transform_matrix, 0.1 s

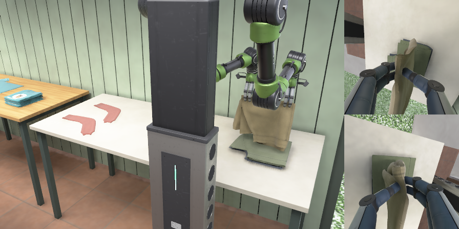R 518 -283 279, -30 -2 -95, -93 -21 30, 4, tips 0 -9 143, 12 11 145, -12 12 145. L 516 -83 279, -30 0 -95, 95 4 -30, 4, tips 0 8 142, 12 -13 145, -12 -13 145. Base. Camera -1045 -468 856, 81 44 -39, 48 -88 -2
right matrix: 0.205 -0.931 -0.303 0.518 -0.978 -0.209 -0.017 -0.283 -0.047 0.299 -0.953 0.279; gripper: 0.004; thumb: 0.000 -0.009 0.143; index: 0.012 0.011 0.145; middle: -0.012 0.012 0.145
left matrix: -0.040 0.953 -0.302 0.516 0.999 0.042 -0.002 -0.083 0.010 -0.302 -0.953 0.279; gripper: 0.004; thumb: 0.000 0.008 0.142; index: 0.012 -0.013 0.145; middle: -0.012 -0.013 0.145
base: 0.000 0.000 0.000

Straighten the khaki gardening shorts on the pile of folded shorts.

right matrix: 0.214 -0.935 -0.281 0.485 -0.976 -0.215 -0.027 -0.284 -0.035 0.281 -0.959 0.278; gripper: 0.000; thumb: 0.000 0.010 0.132; index: 0.012 -0.004 0.138; middle: -0.012 -0.005 0.138
left matrix: -0.041 0.958 -0.284 0.482 0.999 0.042 -0.002 -0.082 0.010 -0.284 -0.959 0.279; gripper: 0.000; thumb: 0.000 -0.009 0.133; index: 0.012 0.004 0.138; middle: -0.012 0.004 0.138
